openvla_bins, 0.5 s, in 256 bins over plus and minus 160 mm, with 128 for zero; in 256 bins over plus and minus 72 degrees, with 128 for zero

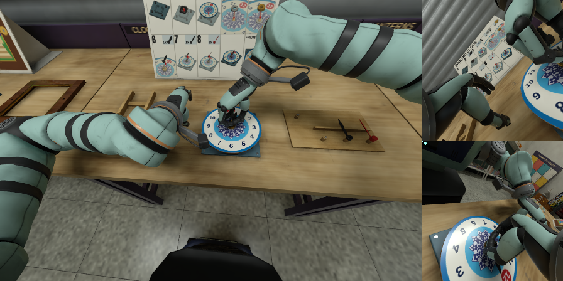R 53 -39 364, 7 66 75, -95 27 -15, 0, tips 16 33 90, 16 41 91, 5 37 55. L -66 -83 393, 6 10 99, -3 99 -10, 60, tips 13 -3 104, 18 -75 105, 4 -75 105. Base. Camera 328, -4 -54 -84

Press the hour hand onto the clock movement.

129 128 129 128 126 125 0 128 130 128 128 128 128 128 128 128 128 128 128 128 128 128 189 128 128 128 128 128 128 128 128 128 128 128 128
